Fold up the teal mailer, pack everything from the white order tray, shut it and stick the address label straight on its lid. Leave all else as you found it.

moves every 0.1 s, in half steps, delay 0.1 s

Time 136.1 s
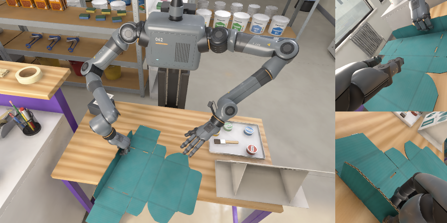C548 R449727394482598503598519488000t517540622i524556624m506553623r487550620e406665475 L546704387495600495580507560047t571413586i534354592m506345600r478352593e633613446

hold
R500500500501488498500
R500500500500476496500
R500500500500472496500
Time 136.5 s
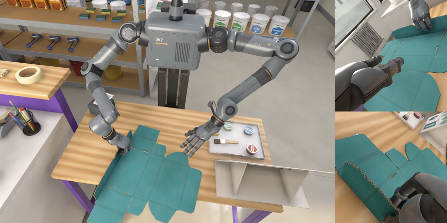C548 R449727394483598502598518494000t517540622i524556624m506553623r487549620e406665474 L546704387495600495580507560047t571413586i534354592m506345600r478352593e633613446

R499498502500474496500
R502498501500484496500
R500498500
hold
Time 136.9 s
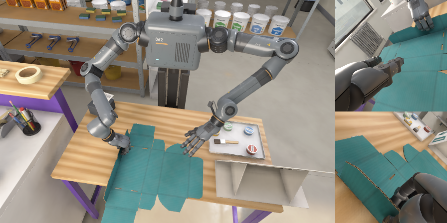C548 R448727394486599499599514509000t517541622i524556624m506553623r487549620e406664471 L546704387495600495580507560047t571413586i534354592m506345600r478352593e633613446

hold
Rt502523489r500498499
B495500500
B485500500
L500498504 B475500500
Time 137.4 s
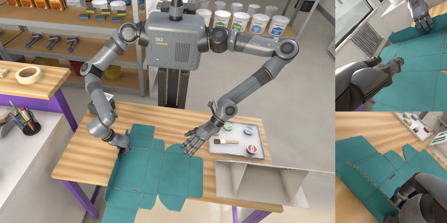C548 R448727394486599499599514509000t517541622i524556624m506553623r487549619e406664472 L546704387495600495580507560047t571413586i534354592m506345600r478352593e633613446

B465500500
B456500499
B448500499
B442500499
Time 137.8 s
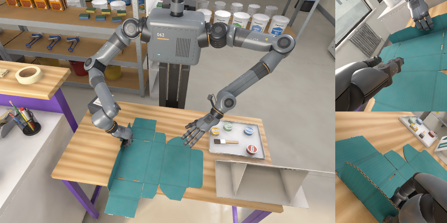C548 R450727409486599500599514508000t517540622i524556624m506553623r487549619e408664486 L548704402495600495580507560047t571413586i534354592m506345600r478352593e635614461

B438500500
B435500500
B434500500
B434500499
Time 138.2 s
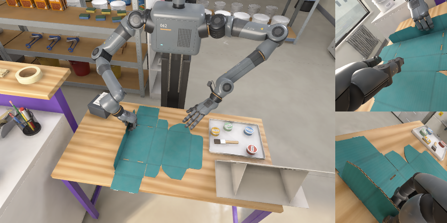C548 R454727436486599499599514508000t517540622i524556624m506553623r487549619e412664513 L551704429495600495580507559047t571413586i534354592m506345600r478352593e639614487

B436500499
B440500499
Rt501523490m500494497r500498499 B446500499
B452500499
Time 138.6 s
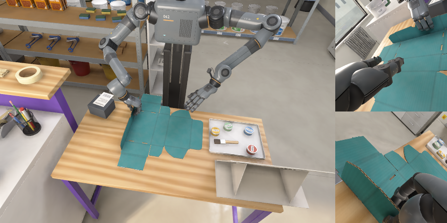C548 R457727464486599499599514508000t517540622i524556624m506553623r487549619e416664542 L555704457495600495580507559047t571413586i534354592m506345600r478352593e643614515

B460500500
B470500500
B480500500
B491500500
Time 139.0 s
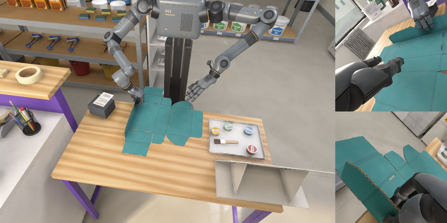C548 R460726482486599499599514508000t517540622i524556624m506553623r487549619e418664560 L557704475495600494580508559047t571413586i534354592m506345600r478352593e645614533

hold
hold
hold
hold
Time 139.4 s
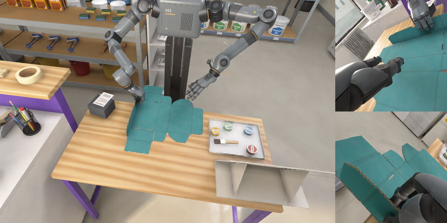C548 R460727484486599499599514508000t517540622i524556624m506553623r487549619e418664562 L557704476495600495580507559047t571413586i534354592m506345600r478352593e645614535

hold
Rr500497498
hold
hold
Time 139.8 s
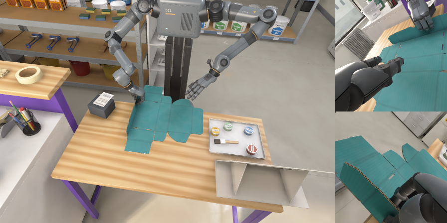C548 R460727484486599499599514508000t517540622i524556624m506553623r487549619e418664562 L557704477495600495580507559047t571413586i534354592m506345600r478352593e645614535

hold
L490494513507492511500
L480490526516484521500
L477492531516482524500
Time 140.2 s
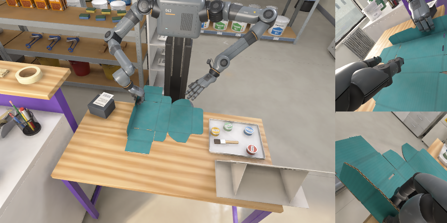C548 R460727484486599499599514508000t517540622i524556624m506553623r487549619e418664562 L556704478491600497579509561047t571413586i534354592m506345600r478352593e646614536

L479494532516482524500
L479494532518482525500
L474492531517482526500
L474492531517482526500
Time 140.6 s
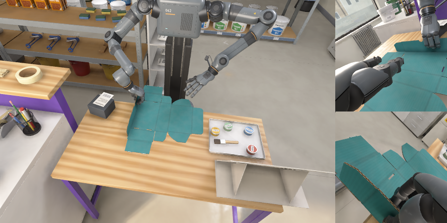C548 R460727484486599499599514508000t517540622i524556623m506553623r487549619e418664562 L551702485473596508567513573047t571413586i534354592m506345600r478352593e648618540

L477494531518482525500
L477494531518482525500
L476494532517482526500
L476494532515484525500
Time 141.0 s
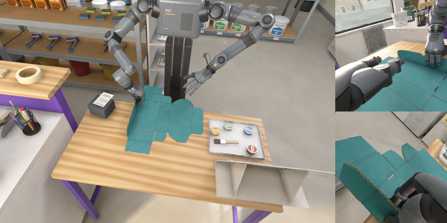C548 R460727484486599499599514508000t517540622i524556623m506553623r487549619e418664562 L544700492454587515553514583047t571413586i534354592m506345600r478352593e650626547

L476494532516484524500
L477496535518482525500
L477496535518482525500
L477496535518482525500
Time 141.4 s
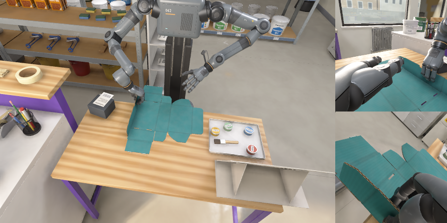C548 R460727484486599499599514508000t517540622i524556623m506553623r487549619e418664562 L538698500436575518539512591047t571413586i534354592m506345600r478352593e651637557

L477496535517482526500
Rt501522490m500495497 L477496535515482525500
L477496535516482524500
L476496537518482525500
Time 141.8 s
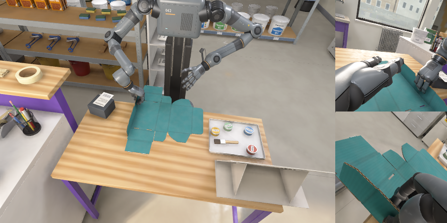C548 R460727484486599499599514508000t517540622i524556623m506553623r487549619e418664562 L533696507421559517524505597047t571413586i534354592m506345600r478352593e648650572

L474496536518482525500
L476496532515484525500
L478496529514486527500
L486502524510492529500
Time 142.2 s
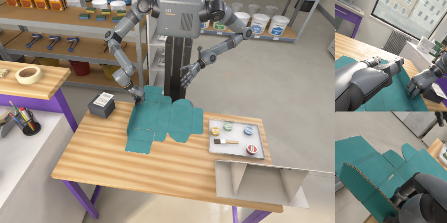C548 R460727484486599499599514508000t517540622i524556623m506553623r487549619e418664562 L527694515409541512511496599047t571413586i534354592m506345600r478352593e640660590

L492506521506498534500
L496508519505500535500
L496506519506502534500
Rr500496498 L496506519506500534500
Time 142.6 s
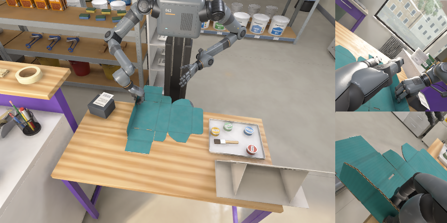C548 R460727484486599499599514508000t517540622i524556623m506553623r487549619e418664562 L524694519402517510509492599047t571413586i534354592m506345600r478352593e635664599

L494508518505500535500
L493508519505500535500e478520506
L493508519505500535500e476522505
L492508518505500535500e477524500
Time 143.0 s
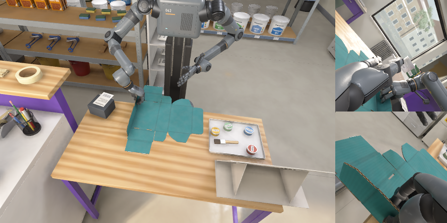C548 R460727484486599499599514508000t517540622i524556623m506553623r487549619e418664562 L523694523401490510511492599047t571413586i534354592m506345600r478352593e631667600

L492508518505500535500e478524494
L492508518506502534500e476524493
L492508518506502534500e475524492
L492508518505500535500
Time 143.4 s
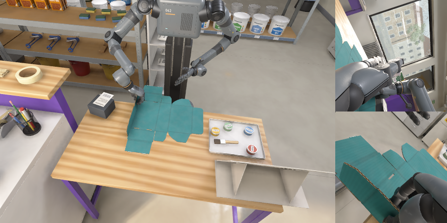C548 R460727484486599499599514508000t517540622i524556623m506553623r487549619e418664562 L522695528407463510514491599047t571413586i534354592m506345600r478352593e626672600

L493510517505500535500
L496512514504500533500
L502516513504500533500
L506518510505502535500
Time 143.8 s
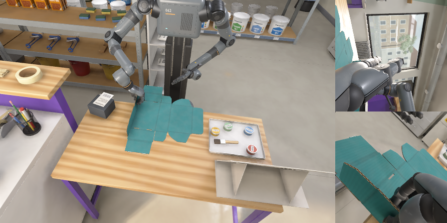C548 R460727484486599499599514508000t517540622i524556623m506553623r487549619e418664562 L521696531420440508516492598047t571413586i534354592m506345600r478352593e619678597

L507518509505502535500
L504520509505500535500
L503520511505500535500
L504518509504500533500
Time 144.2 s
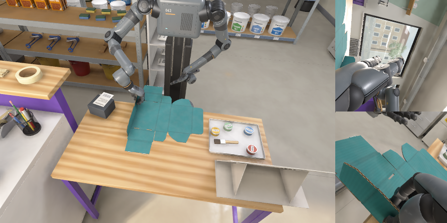C548 R460727484486599499599514508000t517540622i524556623m506553623r487549619e418664562 L523700533439421505518493598047t571413586i534354592m506345600r478352593e611684593

L504518509504500533500
Rm500495498r500495497 L501516510505500535500
L501516510505502535500
L501516510505502535500
